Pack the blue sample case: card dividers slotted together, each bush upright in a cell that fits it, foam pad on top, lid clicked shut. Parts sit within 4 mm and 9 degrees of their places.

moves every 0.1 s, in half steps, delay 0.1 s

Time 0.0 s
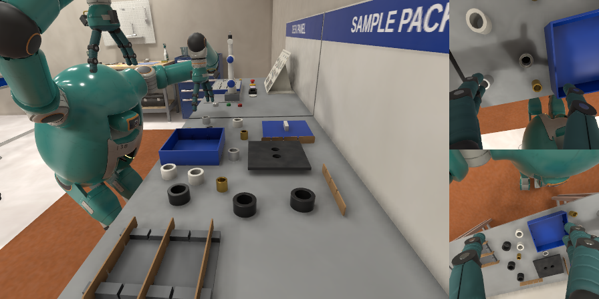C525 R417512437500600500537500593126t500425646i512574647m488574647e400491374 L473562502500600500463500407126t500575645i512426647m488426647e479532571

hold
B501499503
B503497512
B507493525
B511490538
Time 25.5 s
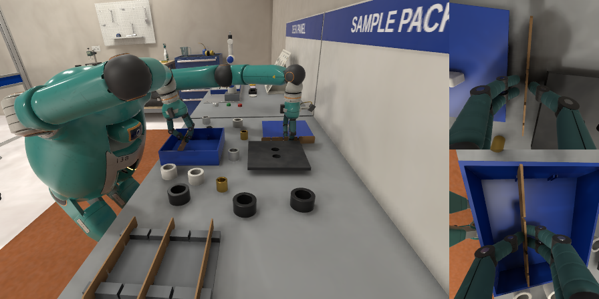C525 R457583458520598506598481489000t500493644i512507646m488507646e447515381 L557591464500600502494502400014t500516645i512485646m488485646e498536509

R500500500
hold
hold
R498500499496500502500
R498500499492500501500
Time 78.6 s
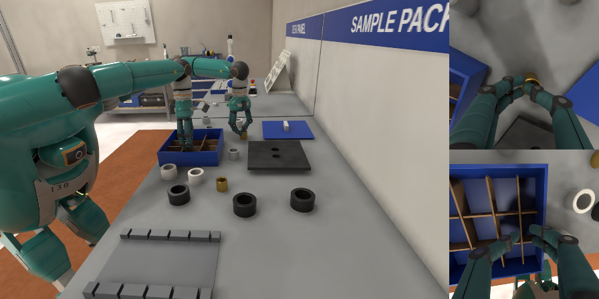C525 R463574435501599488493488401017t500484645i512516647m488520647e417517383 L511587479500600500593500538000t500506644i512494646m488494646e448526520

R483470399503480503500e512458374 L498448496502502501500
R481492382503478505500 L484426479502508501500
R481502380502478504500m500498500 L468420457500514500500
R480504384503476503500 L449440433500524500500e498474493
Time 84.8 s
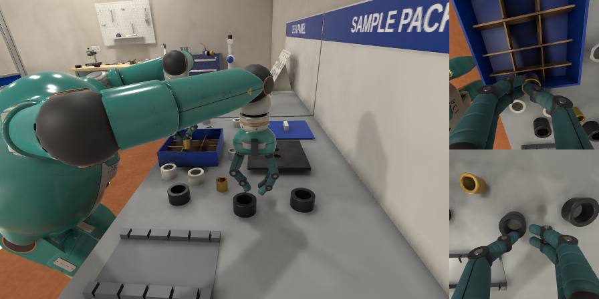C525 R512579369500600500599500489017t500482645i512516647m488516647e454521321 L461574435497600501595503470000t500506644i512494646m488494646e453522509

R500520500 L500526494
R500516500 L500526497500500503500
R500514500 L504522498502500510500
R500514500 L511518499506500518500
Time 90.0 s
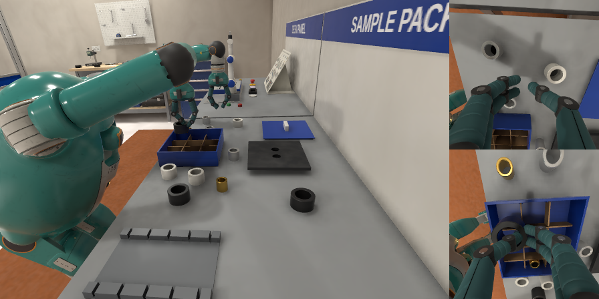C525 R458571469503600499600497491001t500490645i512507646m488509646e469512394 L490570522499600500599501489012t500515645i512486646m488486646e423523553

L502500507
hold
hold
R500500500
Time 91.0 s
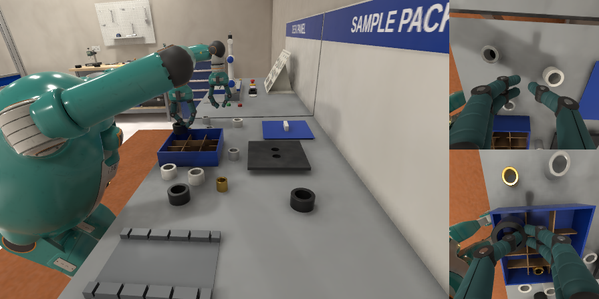C525 R457575472503600499600497492001t500490645i512507646m488509646e468515400 L491570524500600500599500489012t500515645i512486646m488486646e423523553

R493526505
R497526500
R501524498e502508501
R503522500e502504501 Le498492499
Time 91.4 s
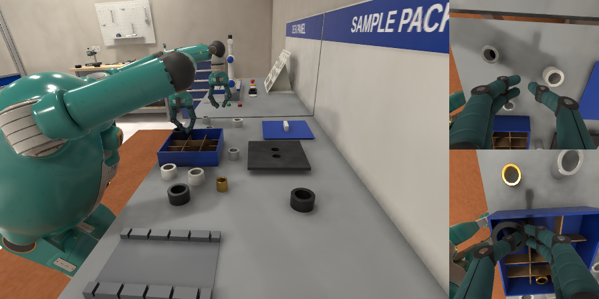C525 R456581473503600499600497491001t500490645i512507646m488509646e469517401 L491570524500600500599500489012t500515645i512486646m488486646e423523553

R503516500
R501512498 L500498500
hold
R500502500
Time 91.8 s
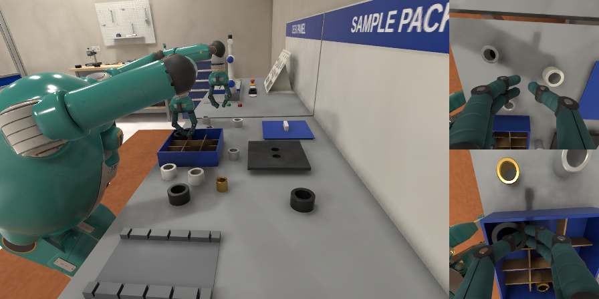C525 R457584473503600499600497491001t500490645i512507646m488509646e469518400 L491570524500600500599500489012t500515645i512486646m488486646e422522553

hold
hold
Rt500513494i500490496m500489496
Rt500499500i500499500m500499500
Rt500499500i500501500m500501500
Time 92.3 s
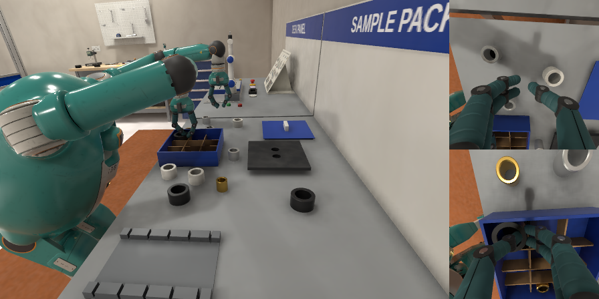C525 R457584473503600499600497491003t500488646i512508647m488509647e469518401 L491570524500600500599500489012t500515645i512486646m488486646e422522553

Rt500498500i500503500m500503500
Rt500498499i500504500m500505500
Rt500496499i500509500m500508500
Rt500495499i500510500m500509500
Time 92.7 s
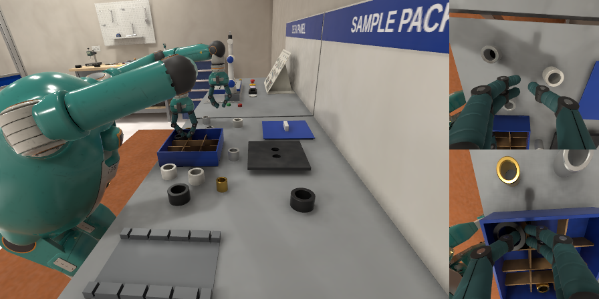C525 R457584473503600499600497491008t500485645i512509646m488511646e469518401 L491570524500600500599500489012t500515645i512486646m488486646e422522553

Rt500498500i500510500
Ri500505500m500502500
Ri500500501
Rm500499500
Ri500498500
R500486500m500499501
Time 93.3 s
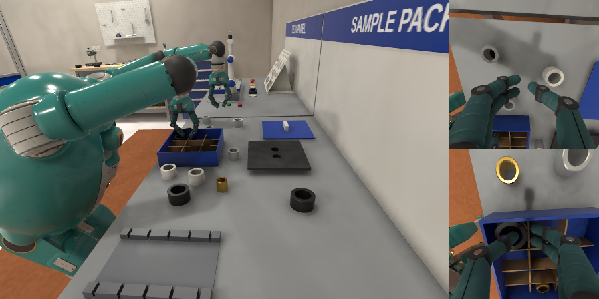C525 R457584473503600499600497491018t500482645i512518647m488517646e469518401 L491570524500600500599500489012t500515645i512486646m488486646e422522553

R500462500
R514442483500486500500 L496500492
R539438454499460502500 L491502479500502500500
R558452428497438500500 L485504462500506500500
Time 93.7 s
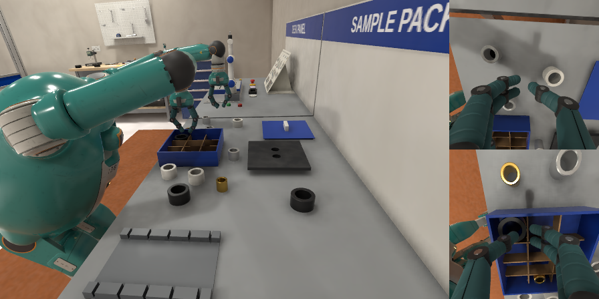C525 R459575471503600500600497499017t500482645i512517647m488517647e470514395 L490570523500600500599500489012t500515645i512486646m488486646e422522553

R569478415497424500500 L478504445500508500500
R574494408499418502500e517512405 L473504433500508500500
R576498407497418503500 L469502425500510500500
R576498407497418500500 L466504419500512500500
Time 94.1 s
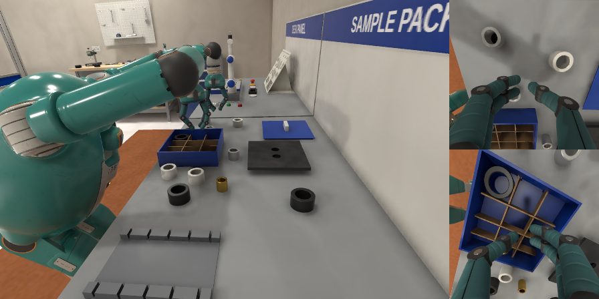C525 R474570452502600500585498553017t500482645i512517647m488517647e473516375 L485571510500600500599500483012t500515645i512486646m488486646e424521552

R576500407497416500500 L466506419499512502500
R579498407497416500500 L467506418499512502500
R577498408497416500500 L467504418499510502500
R576500407497416500500e489512433 L466504416500510500500
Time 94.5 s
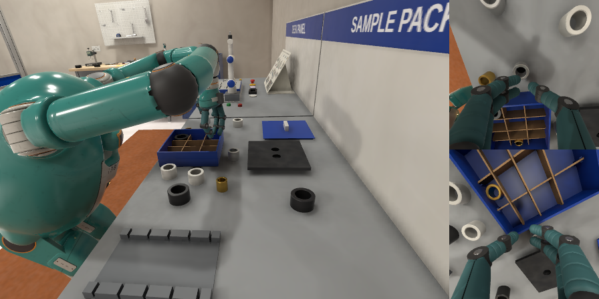C525 R488570434502600500546499589017t500482645i512517647m488517647e473520362 L479572495500600500597500475012t500515645i512486646m488486646e427522549

R574500408499416502500e486506442 L466504416500512500500
R576500407499416502500 L466506416499512502500
R577502408498416499500 L466506416499512502500
R577502408498416499500 L466504419500512500500
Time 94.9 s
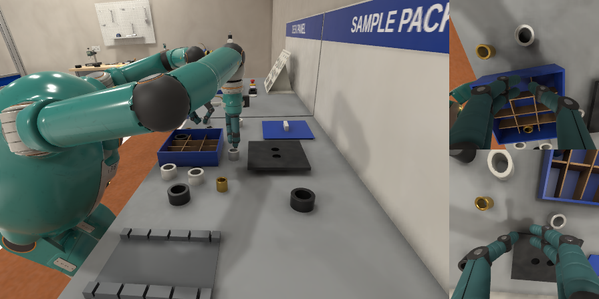C525 R505570414501600500486500599017t500482645i512517647m488517647e471523348 L471573477500600500595500468012t500515645i512486646m488486646e435521542

R577500408498416499500 L466504419500512500500
R578498411500416500500 L465506418499512502500e536492444
R579500409499416502500e497502495 L465506418499510502500
R575502411498418499500e503500503 L466506419500510500500
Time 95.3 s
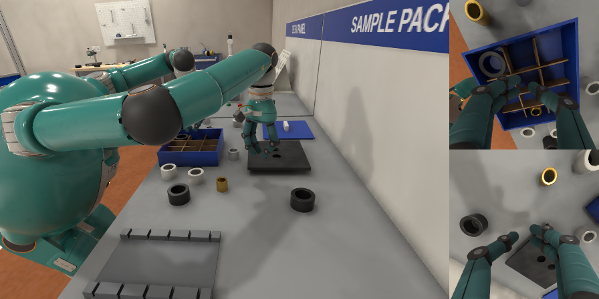C525 R521570394500600501431500572017t500482645i512517647m488517647e469525342 L464574459500600500591500459012t500515645i512486646m488486646e443520531

R571500416498422499500e504500514 L468506420500512500500
R559500430498434499500 L466506419500512500500
R541496454500454497500 L469502416498512499500
R520510473498472499500 L466512419499512502500
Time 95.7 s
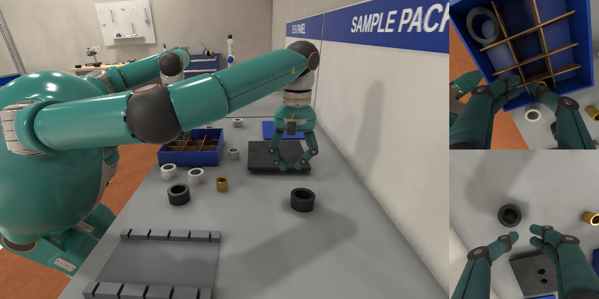C525 R537570375499600501402499521017t500482645i512517647m488517647e470526346 L455576439500600501587500451012t500515645i512486646m488486646e451519511

R509498489 L468500420497510500500
L468502426498510499500
L473502436500508500500
L480502452499506502500
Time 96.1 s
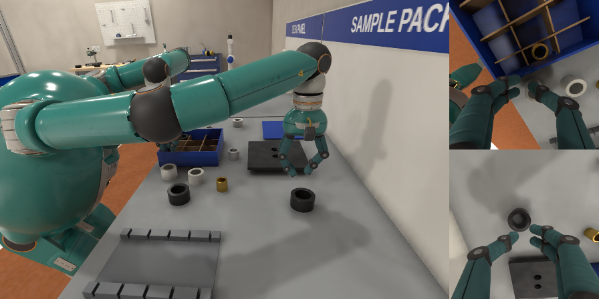C525 R539570373500600500401500513017t500482645i512517647m488517647e470526346 L449576424500600500583500445012t500515645i512486646m488486646e454518499

L487502468499504502500
L491500482498504499500
hold
L498500499
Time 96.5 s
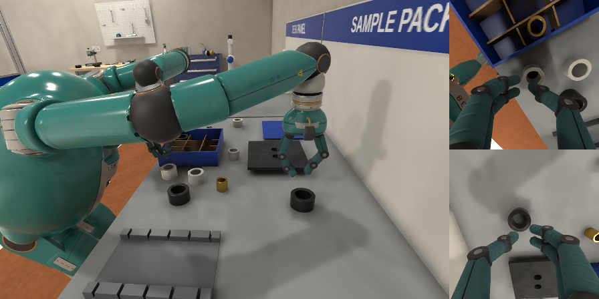C525 R539570373500600500401500513017t500482645i512517647m488517647e470525346 L446577416500600500581500441012t500515645i512486646m488486646e455518491

hold
hold
hold
Re503508500 L502518501t500502500i500498500m500498500
L502534501
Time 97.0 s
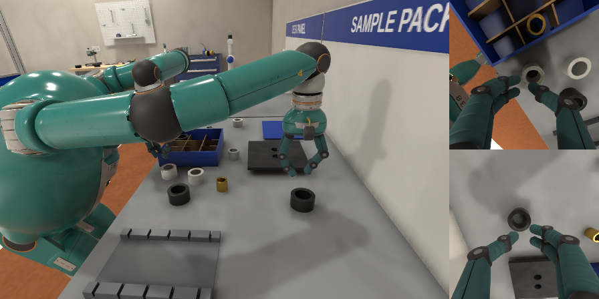C525 R539570373500600500401500513017t500482645i512517647m488517647e471526346 L446578416500600500581500441013t500515645i512486646m488486646e455520491

L502538501502500501500
L503530500
L500530500
L500526500
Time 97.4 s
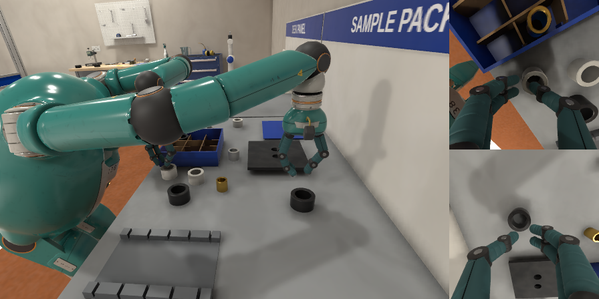C525 R539570373500600500401500513017t500482645i512517647m488517647e471526346 L446585417500600500581500441016t500517645i512484646m488484646e456524491

L500516500
hold
hold
R493516499500498500500 Lt500497500i500504500m500503500
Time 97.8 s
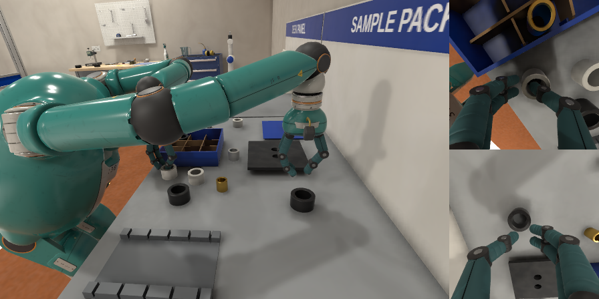C525 R539570373500600500401500513017t500482645i512517647m488517647e471527346 L446588417500600500581500441016t500517645i512484646m488484646e456525491

R487530497500496500500 Lt500496500m500504500
R485532496500496500500 Lt500496500i500504500m500504500
R488524495500496500500 Lt500496500i500504500m500504500
R491514498 Lt500496500i500504500m500504500
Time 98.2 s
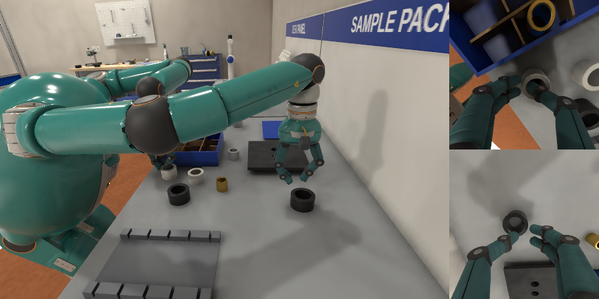C525 R536576372500600500401500510017t500482645i512517647m488517647e469530341 L446587417500600500581500441007t500512645i512489646m488488646e456525491

L500498500t500496500i500505500m500504500
R500500500 L500496500t500498500i500505500m500505500
L500492500t500501500i500499500m500502500
L500474500t500490496i500507497m500506497
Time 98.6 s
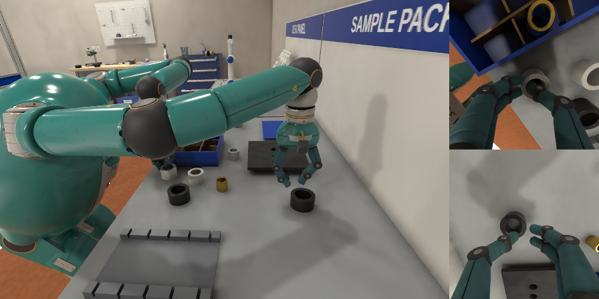C525 R536577372500600500401500510017t500482645i512517647m488517647e469530340 L446587417500600500581500441003t500511646i512491647m488491647e456525491

L500452503500498500500t500480490i500514493m500513494
L507432519497492500500t500474485i500520490m500518491
L515426541496486502500m500518491
L526444572495474503500i500520489m500519490
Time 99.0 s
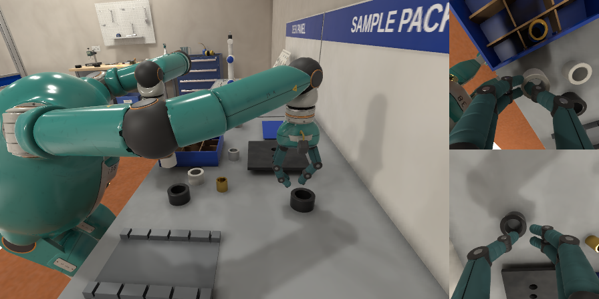C525 R536577372500600500401500510017t500482645i512517647m488517647e469530341 L448574421500600498584500446000t500508644i512492646m488492646e454518496

L535470598492464506500
L541492610489460507500
L538504610490460505500
L536508601492464506500
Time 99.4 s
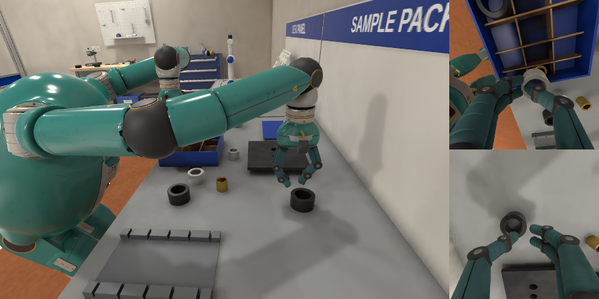C525 R536577372500600500401500510017t500482645i512517647m488517647e469530341 L456570443497600491596500472000t500508644i512492646m488492646e448520522

L533504588494468508500
L524502562495476506500
L515502538497484503500e476498535
L507502519
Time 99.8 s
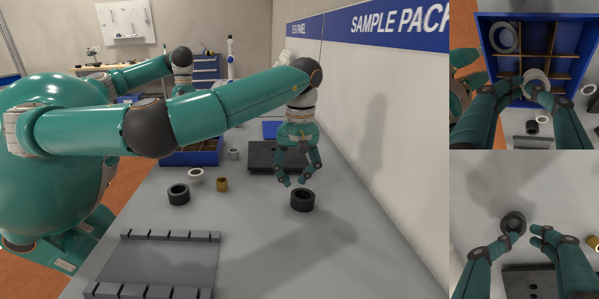C525 R536577372500600500401500510017t500482645i512517647m488517647e469530340 L461571456495599486599503489000t500508644i512492646m488492646e441523534

hold
R500500500
hold
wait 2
R500506500 L500514500502500501500
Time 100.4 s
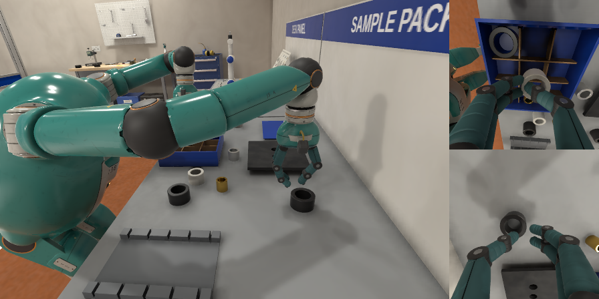C525 R536577372500600500401500510017t500482645i512517647m488517647e469530340 L461571458495599486599504490000t500508644i512492646m488492646e440522536

R500514500 L500528500500500503500
R500518500 L500532500
R500520500 L500526500
R500518500 L498518499
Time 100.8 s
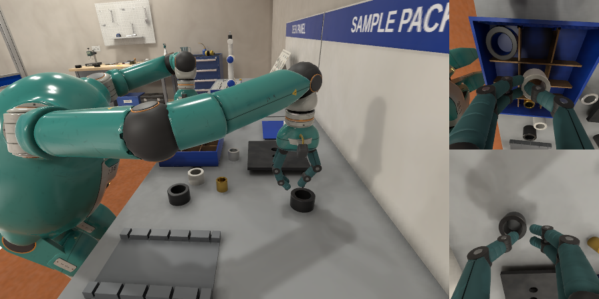C525 R536579372500600500401500510017t500482645i512517647m488517647e469531340 L461576458494599486599505490000t500508644i512492646m488492646e440525537

R500516500 L500512500
R500514500 L502508504
R500514500 L502506507
R500514500 L500508503506500500500
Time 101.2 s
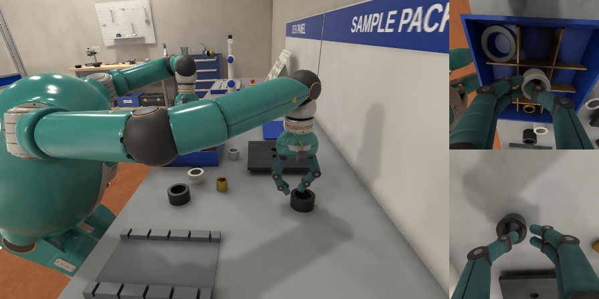C525 R536583372500600500401500510017t500482645i512517647m488517647e469533340 L461579458494599486599505490000t500508644i512492646m488492646e440527537

R502514501 L500512497513500500500
R502512501 L504518493516500509500
R500512500 L509520489516500519500
R500510500 L511518491514502520500
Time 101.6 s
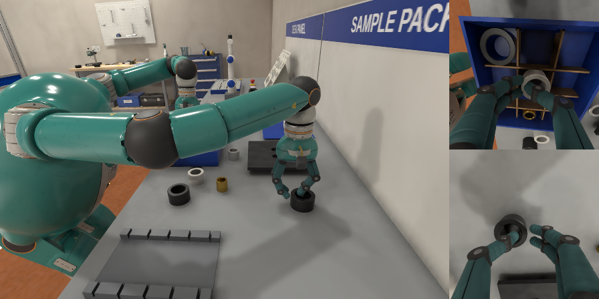C525 R536586372500600500401500510017t500482645i512517647m488517647e469535340 L462582458489599495599510491000t500508644i512492646m488492646e445527530

R500508500 L508514494513502516500
L504508498506500508500
hold
R500500500 L500502500500500500500
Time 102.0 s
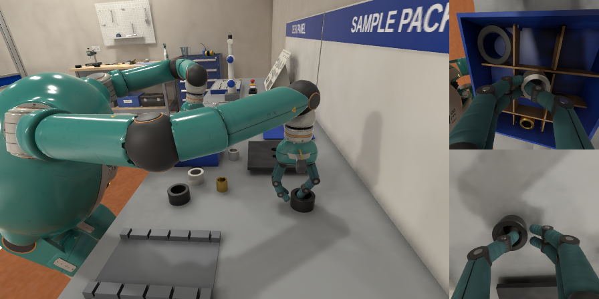C525 R536588372500600500401500510017t500482645i512517647m488517647e469535339 L463585457480598502598520491000t500508644i512492646m488492646e448528526

hold
hold
hold
Rt500504500i500496500m500495500 Lt500483491i500516493m500515493
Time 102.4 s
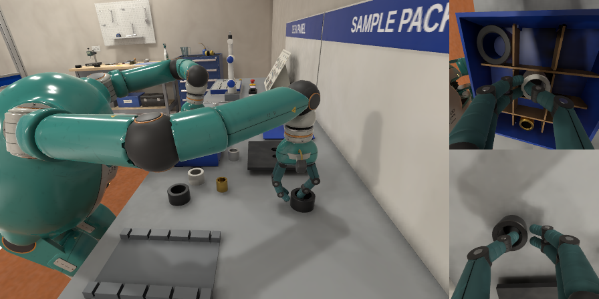C525 R536588372500600500401500510017t500482645i512517647m488517647e469535339 L463585457480598502598520491000t500508644i512492646m488492646e448528526

Ri500495500m500494500 Lt500494498i500506498m500505498
Rt500504500i500495500m500494499 Lt500501500i500499500m500499500
Rt500504500i500495500m500494499 Lt500502500i500498500m500498500
Rt500504500i500495500m500494500 Lt500503499i500497499m500497499
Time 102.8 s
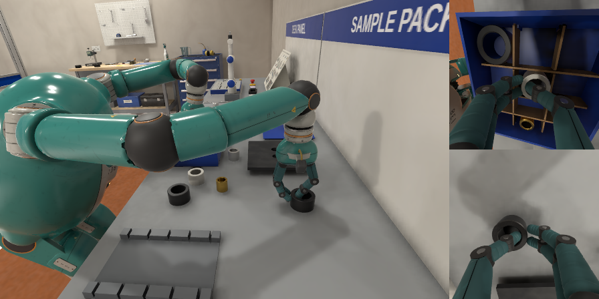C525 R536588372500600500401500510008t500487645i512512647m488511647e469535339 L463585457480598502598520491003t500510645i512490647m488491647e448528526

Rt500504500i500495500m500498500 Lt500504499i500496499m500496499
Rt500501500i500499500 Lt500505500i500495500m500495500
Rt500510495i500493496m500492496 Lt500504501
Rt500519490i500486493m500485493
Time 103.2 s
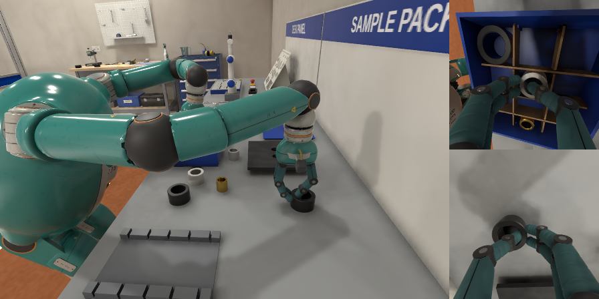C525 R536587372500600500401500510004t500488646i512510647m488509647e469535339 L463585457480598502598520491012t500515645i512486646m488486646e448528526

Rt500525485i500480490m500479489
Rt500524486i500481491m500480490
hold
Rm500480490 L500496500
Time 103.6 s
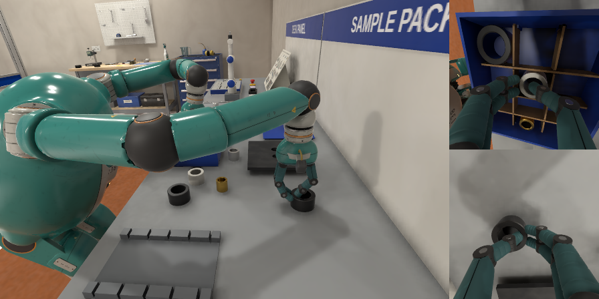C525 R536588372500600500401500510001t500490644i512508646m488508646e469535339 L463585457480598502598520491014t500516645i512485646m488485646e448528526

L500482500
R500498500 L500466503
R498496499 L500450513497508500500
R500490500 L502440528496518499500
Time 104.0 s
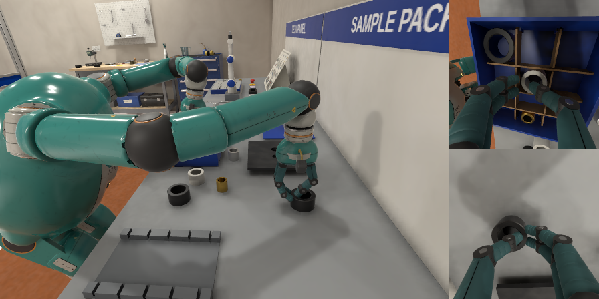C525 R536587372500600500401500510001t500490644i512508646m488508646e469535339 L463578458480598502597520489014t500516645i512485646m488485646e447525526

R500470500 L508454556494532498500
R498448506e500472506 L508476580491546495500
R486428522e499462507 L510494594490554494500e453504568
R471422544e499462510 L508502596491558495500e452506567
